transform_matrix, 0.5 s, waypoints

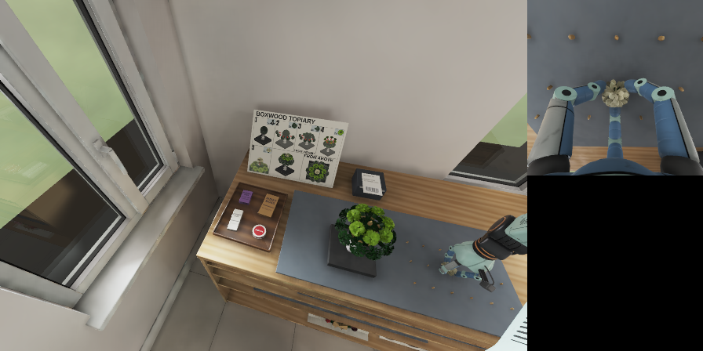R 451 -321 816, 0 0 -100, 50 87 0, 32, tips 0 -23 146, 20 12 147, -22 12 147. Base. Head 15 48. Camera 44 230 1570, 65 17 -74, 26 -97 0
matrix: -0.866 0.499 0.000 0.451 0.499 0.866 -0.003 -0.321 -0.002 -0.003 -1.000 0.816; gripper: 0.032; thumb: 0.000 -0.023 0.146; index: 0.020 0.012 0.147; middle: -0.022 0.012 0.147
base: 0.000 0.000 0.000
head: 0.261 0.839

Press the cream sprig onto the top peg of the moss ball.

matrix: -0.866 0.499 0.000 0.451 0.499 0.866 -0.003 -0.321 -0.002 -0.003 -1.000 0.832; gripper: 0.017; thumb: 0.000 -0.018 0.145; index: 0.014 0.009 0.144; middle: -0.015 0.008 0.144
